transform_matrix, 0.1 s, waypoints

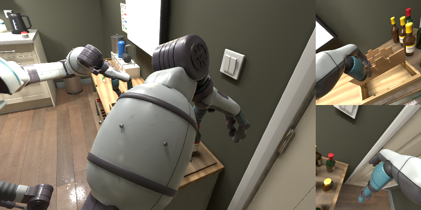R 852 -172 1069, 0 0 -100, 100 0 0, 119, tips 21 -13 152, 30 130 154, 6 130 155. L 613 308 933, 9 -3 -100, -96 -25 -8, 0, tips 22 -48 153, 30 -68 154, 6 -68 154. Base. Camera 637 -504 1397, 16 83 -54, 99 -17 4
right matrix: 0.000 1.000 0.001 0.852 1.000 0.000 0.000 -0.172 0.000 0.001 -1.000 1.069; gripper: 0.119; thumb: 0.021 -0.013 0.152; index: 0.030 0.130 0.154; middle: 0.006 0.130 0.155
left matrix: 0.248 -0.964 0.091 0.613 -0.967 -0.251 -0.029 0.308 0.051 -0.081 -0.995 0.933; gripper: 0.000; thumb: 0.022 -0.048 0.153; index: 0.030 -0.068 0.154; middle: 0.006 -0.068 0.154
base: 0.000 0.000 0.000

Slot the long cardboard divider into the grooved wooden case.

right matrix: 0.000 1.000 0.002 0.851 1.000 0.000 0.000 -0.172 0.000 0.002 -1.000 1.069
left matrix: 0.260 -0.961 0.093 0.613 -0.964 -0.264 -0.030 0.308 0.053 -0.082 -0.995 0.928; thumb: 0.022 -0.058 0.150; index: 0.030 -0.062 0.152; middle: 0.006 -0.064 0.153
